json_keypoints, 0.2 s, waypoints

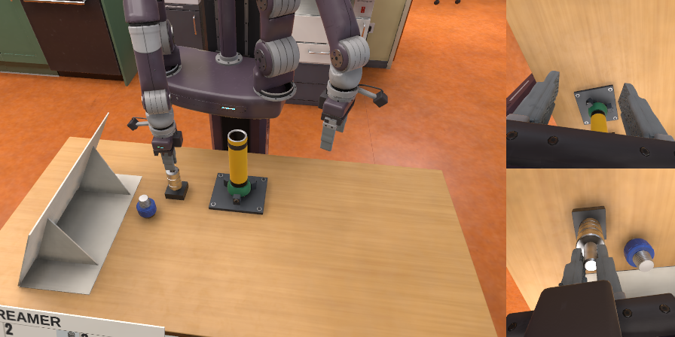R 316 -58 135, 0 0 -100, 97 26 0, 17. L 247 388 298, 0 0 -100, 97 -23 0, 74. Base. Camera 978 395 893, -67 -20 -71, -29 96 1
{"right": {"points": [315.7, -57.5, 255.3, 297.7, -62.7, 135.3, 333.9, -53.1, 135.3]}, "left": {"points": [247.0, 387.7, 418.1, 292.6, 377.5, 298.0, 201.3, 399.1, 298.2]}, "base": [0.0, 0.0, 0.000]}

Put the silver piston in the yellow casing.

{"right": {"points": [315.0, -57.1, 263.7, 305.7, -60.1, 143.7, 325.1, -54.9, 143.7]}, "left": {"points": [246.5, 387.7, 418.1, 292.2, 377.5, 298.1, 201.0, 399.2, 298.1]}}
